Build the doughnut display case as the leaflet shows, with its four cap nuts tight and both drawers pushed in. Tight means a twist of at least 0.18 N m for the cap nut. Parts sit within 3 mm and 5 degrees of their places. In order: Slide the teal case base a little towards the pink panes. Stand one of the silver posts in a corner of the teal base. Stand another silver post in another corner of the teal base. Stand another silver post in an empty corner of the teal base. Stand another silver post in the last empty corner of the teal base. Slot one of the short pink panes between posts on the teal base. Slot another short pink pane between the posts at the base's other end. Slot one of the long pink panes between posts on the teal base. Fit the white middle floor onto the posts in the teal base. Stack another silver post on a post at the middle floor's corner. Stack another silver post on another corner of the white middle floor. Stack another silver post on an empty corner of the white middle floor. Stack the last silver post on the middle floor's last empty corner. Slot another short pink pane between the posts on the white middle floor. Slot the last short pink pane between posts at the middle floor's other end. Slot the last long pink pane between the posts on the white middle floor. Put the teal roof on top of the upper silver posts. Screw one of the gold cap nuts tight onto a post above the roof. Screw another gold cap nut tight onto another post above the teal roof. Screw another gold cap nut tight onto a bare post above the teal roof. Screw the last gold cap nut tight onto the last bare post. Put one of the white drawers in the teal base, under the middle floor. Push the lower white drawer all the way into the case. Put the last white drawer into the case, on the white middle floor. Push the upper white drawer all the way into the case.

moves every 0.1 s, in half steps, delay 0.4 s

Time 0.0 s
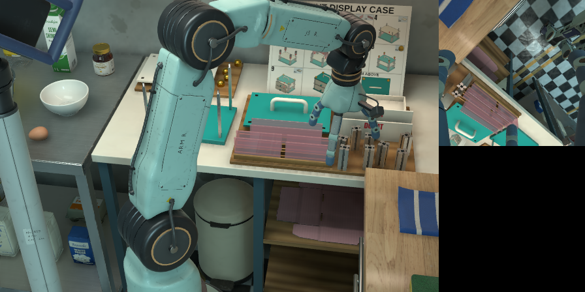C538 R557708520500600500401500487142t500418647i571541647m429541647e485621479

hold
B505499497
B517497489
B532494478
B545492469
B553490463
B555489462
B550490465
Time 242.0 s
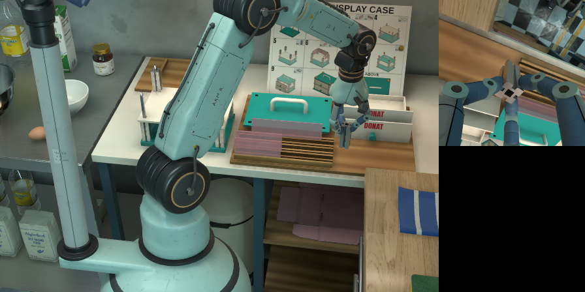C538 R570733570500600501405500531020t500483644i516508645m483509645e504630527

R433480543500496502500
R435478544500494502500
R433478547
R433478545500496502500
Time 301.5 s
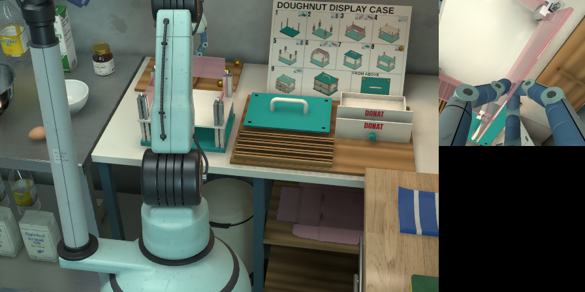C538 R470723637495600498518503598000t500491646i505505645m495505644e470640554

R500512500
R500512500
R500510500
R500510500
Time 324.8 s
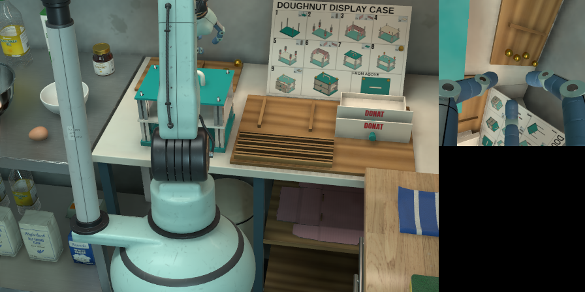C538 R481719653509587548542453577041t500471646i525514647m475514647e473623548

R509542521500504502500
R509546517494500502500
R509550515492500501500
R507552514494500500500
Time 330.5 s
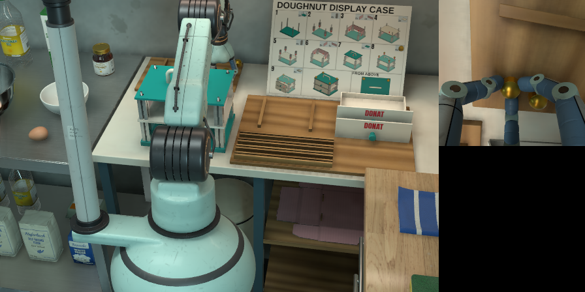C538 R489767677502600507552493585019t500481645i514509644m485508644e480666593

R485460481519480489500
R485456481517476487500
R485454481517476487500
R483454483513478487500
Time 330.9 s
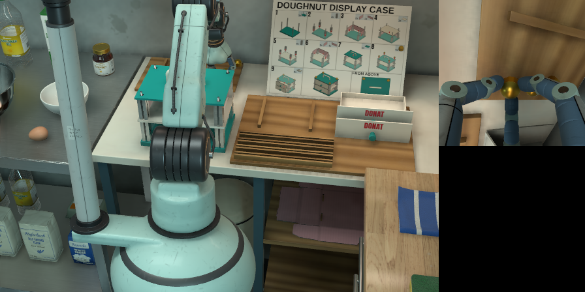C538 R488759674506596528544472585019t500480645i514508644m485508644e478650583

R481452487507478488500
R479448489505476486500
R477446489505474486500
R477446489505476486500
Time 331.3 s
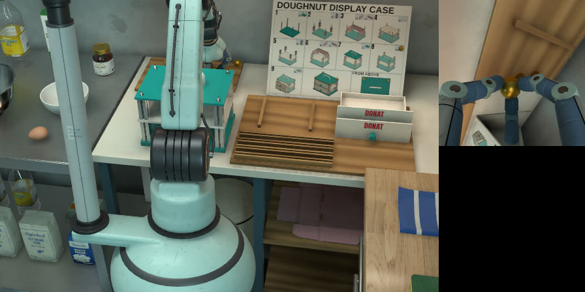C538 R485750670509590542526457587019t500480645i514508644m485508644e475640573

R477446489505476486500
R477448489505476486500
R477452487503476486500i490492494m511494494
R475458486499474486500
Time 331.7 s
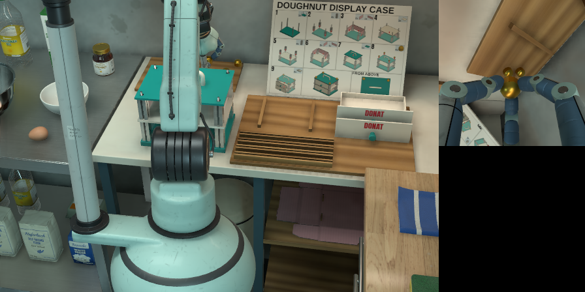C538 R480738668510587548505452587019t500480645i514508644m485508644e473633566

R473468486495474488500
R471480484491474489500
R471488482489474489500
R469490480487472491500
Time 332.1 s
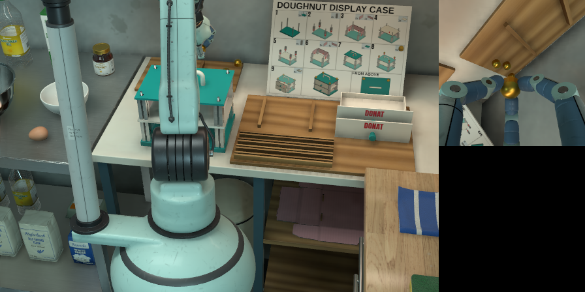C538 R475727665510585552484449585019t500480645i514508644m485508644e471628558

R469490480487472491500
R471488480487472489500
R469488480487472489500
R469490480487474491500
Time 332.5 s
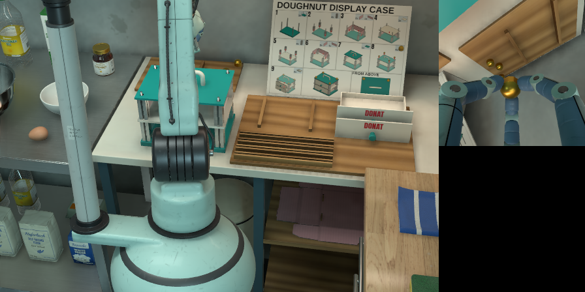C538 R469723661507587549463457582019t500480645i515508644m486508644e470626555

R469492480487474491500
R469492480487474489500
R469490480487472489500
R469490480487472489500
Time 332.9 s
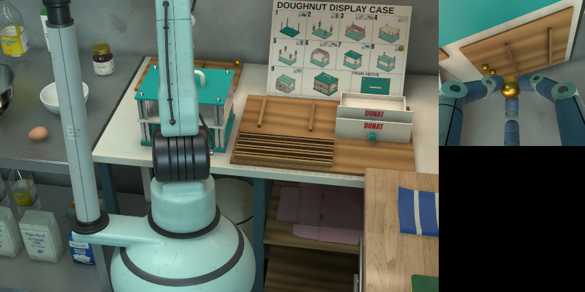C538 R462721657505591542443468576019t500480645i515508644m486508644e468625553

R471492480485474491500
R473496482486474493500
R477502483484474497500
R479504485482472499500t500510495m510494495
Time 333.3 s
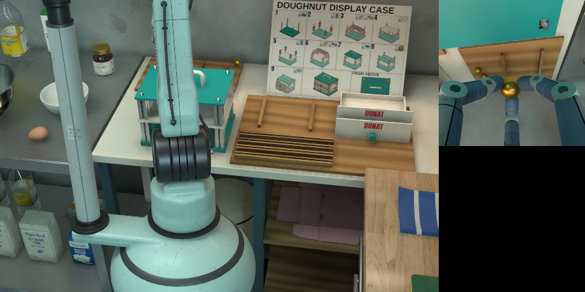C538 R455719652505594534426480565019t500480645i515508644m486508644e467625553

R481508487482472499500
R481510487482474499500
R481510487482474499500
R483508487482474501500
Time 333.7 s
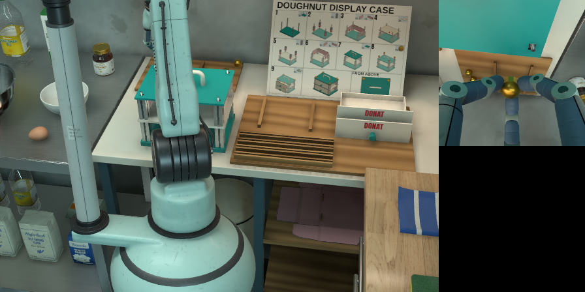C538 R449719648503597524414490550019t500480645i515508644m486508644e465626555

R483508487482474501500
R485510489484478501500
R488512493488484501500
R494518494494490500500
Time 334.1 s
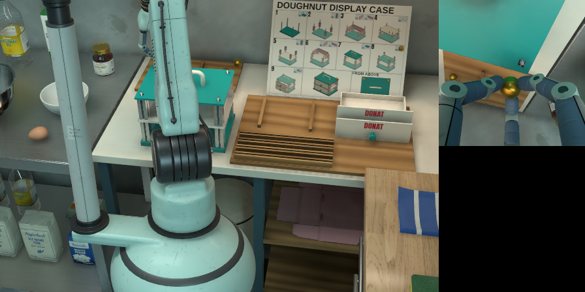C538 R445721645500599511406497533019t500481645i514508644m485509644e464629559

R498518498
R500510500
hold
hold
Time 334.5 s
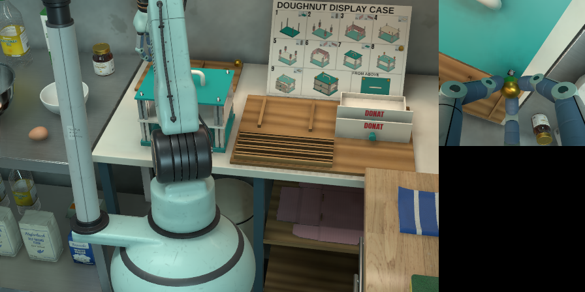C538 R442723642499600501402499519019t500481645i514508644m485509644e462631563

hold
R502502500
R504504498
Rm509493495
R500502500
R500502500
